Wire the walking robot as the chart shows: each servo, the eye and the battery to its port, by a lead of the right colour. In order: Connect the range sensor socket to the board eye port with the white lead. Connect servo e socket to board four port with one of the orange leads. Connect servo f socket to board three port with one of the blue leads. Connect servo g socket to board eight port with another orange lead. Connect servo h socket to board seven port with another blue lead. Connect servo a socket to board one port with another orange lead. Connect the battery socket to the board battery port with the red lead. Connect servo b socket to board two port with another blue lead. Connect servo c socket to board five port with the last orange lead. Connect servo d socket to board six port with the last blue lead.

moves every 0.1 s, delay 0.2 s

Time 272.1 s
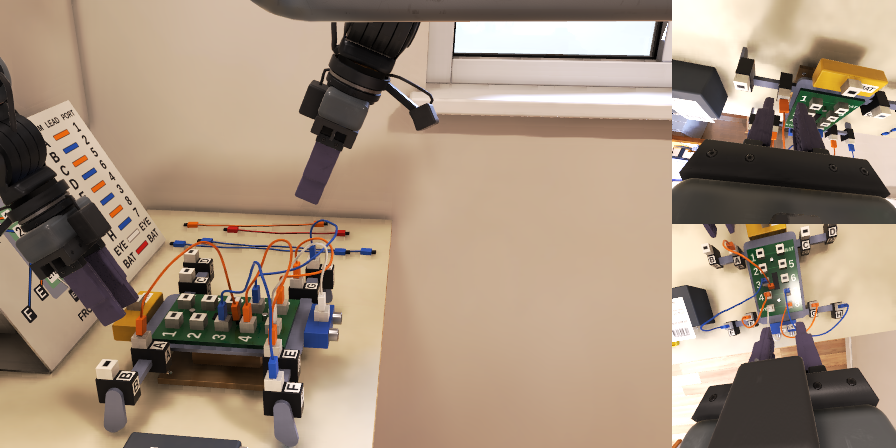C523 R490569435463593504510500599031e588504443 L436598415548588494512500599028e375489370

L504508500
L503506500500500500500
hold
hold
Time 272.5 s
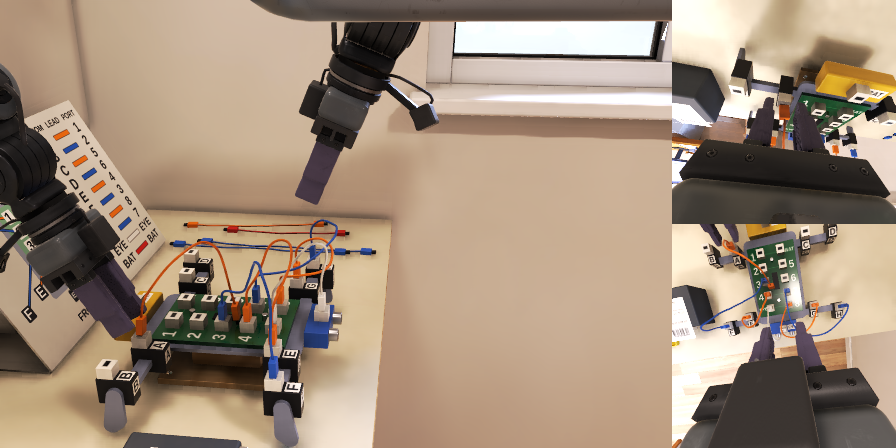C523 R490569435463593504510500599031e588504443 L439602415547588494511500599028e376493371

L500500500
hold
L500500500500500500472
hold
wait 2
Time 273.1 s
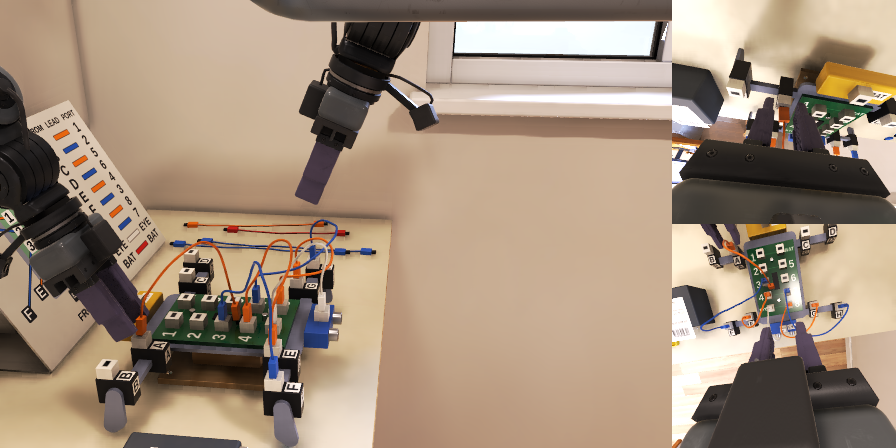C523 R490569435463593504510500599031e588505443 L439603415548588494511500599028e376493371

hold
hold
hold
hold
